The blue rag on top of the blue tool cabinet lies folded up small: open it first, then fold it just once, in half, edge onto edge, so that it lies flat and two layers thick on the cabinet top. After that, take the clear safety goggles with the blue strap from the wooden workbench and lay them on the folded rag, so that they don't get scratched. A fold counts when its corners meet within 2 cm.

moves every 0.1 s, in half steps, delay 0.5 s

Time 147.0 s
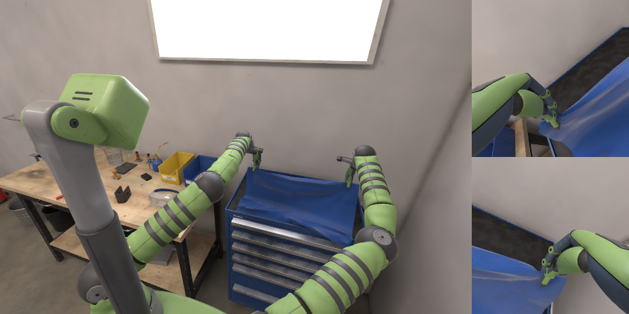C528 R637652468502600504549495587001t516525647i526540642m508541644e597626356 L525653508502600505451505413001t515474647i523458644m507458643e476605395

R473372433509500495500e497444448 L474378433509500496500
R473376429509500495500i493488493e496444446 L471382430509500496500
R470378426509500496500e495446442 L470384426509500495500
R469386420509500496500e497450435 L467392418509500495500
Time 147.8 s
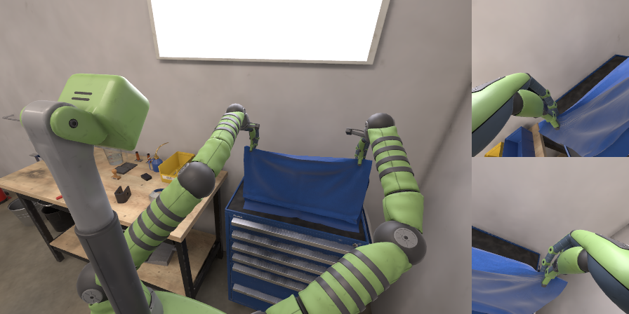C528 R630610451508599514548483586000t514526647i526540642m505541644e597607340 L518613490508599515452517414001t515474647i523458644m507458643e471584373

R458478390507500497500e514498384 L458478390507500497500
R462488399e510504398 L460488400
R467494412e506506414 L465494413
R473498429e503508435 L471498430
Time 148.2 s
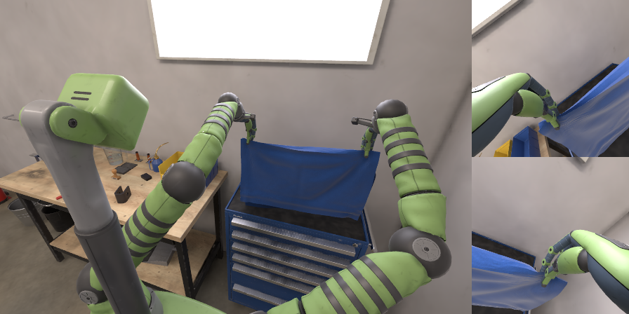C528 R625596436511597520548477585000t514526647i526540642m505541644e597601325 L513600475511597519453522415001t515474647i523458644m507458643e466576356

R479498444e503508452 L477500445500500500500
R485498465 L484498463
R490496480 L490498480
hold
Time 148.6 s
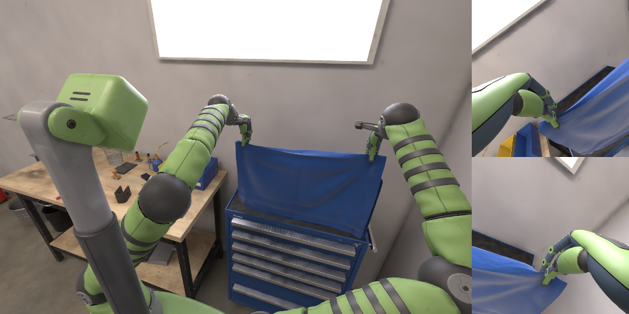C528 R620593420513596523547474584000t514526647i526540642m505541644e599601307 L508597459512597523453526416001t515474647i523458644m507458643e461573337

hold
hold
hold
hold
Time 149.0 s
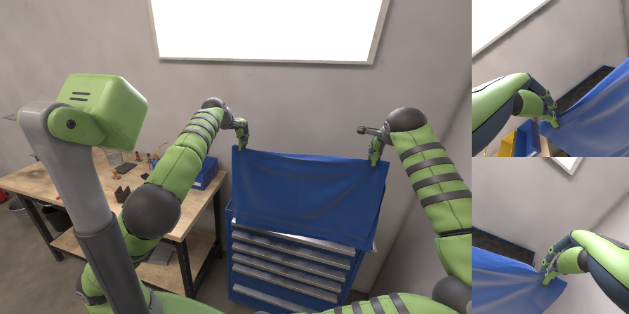C528 R617593413512597523547474584000t514526647i526540642m505541644e599602301 L505597452512597523453526416001t515474647i523458644m507458643e459572330

hold
hold
hold
hold
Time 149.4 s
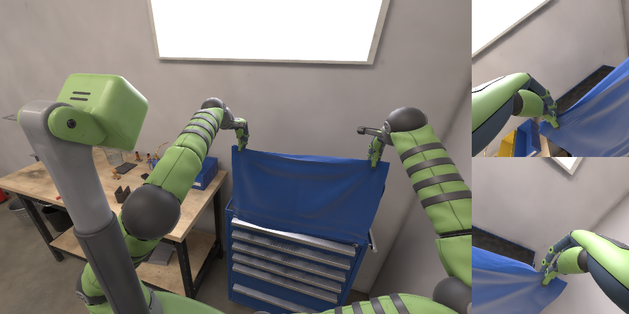C528 R617593413512597523547474584000t514526647i526540642m505541644e599602301 L505597452512597523453526416001t515474647i523458644m507458643e459572330

hold
hold
hold
hold
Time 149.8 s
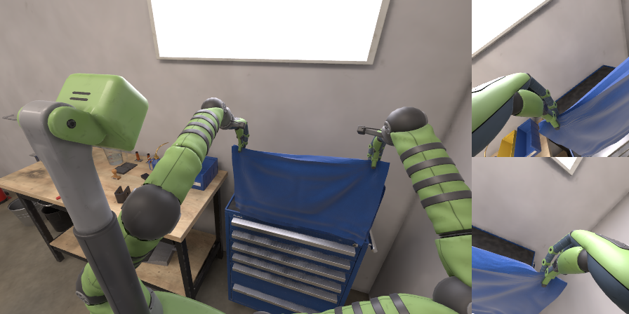C528 R617593413512597523547474584000t514526647i526540642m505541644e599602301 L505597452512597523453526416001t515474647i523458644m507458643e459572330

hold
hold
hold
hold
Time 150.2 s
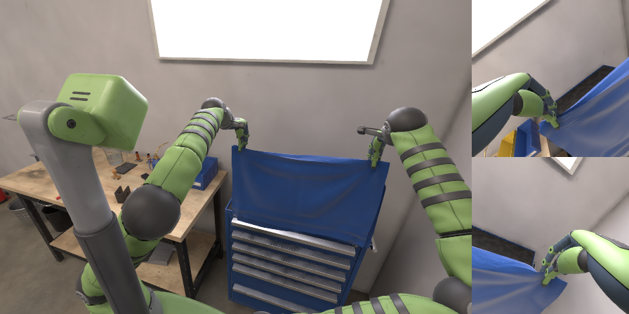C528 R617593413512597523547474584000t514526647i526540642m505541644e599602301 L505597452512597523453526416001t515474647i523458644m507458643e459572330

hold
hold
hold
hold
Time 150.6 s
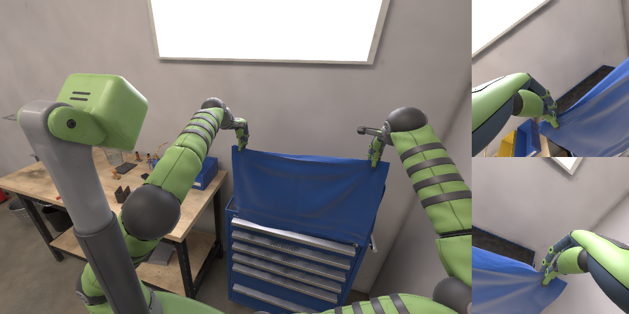C528 R617593413512597523547474584000t514526647i526540642m505541644e599602301 L505597452512597523453526416001t515474647i523458644m507458643e459572330

hold
hold
hold
hold
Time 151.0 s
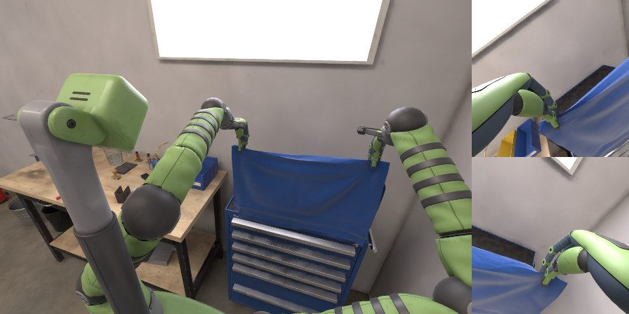C528 R617593413512597523547474584000t514526647i526540642m505541644e599602301 L505597452512597523453526416001t515474647i523458644m507458643e459572330

hold
hold
hold
hold
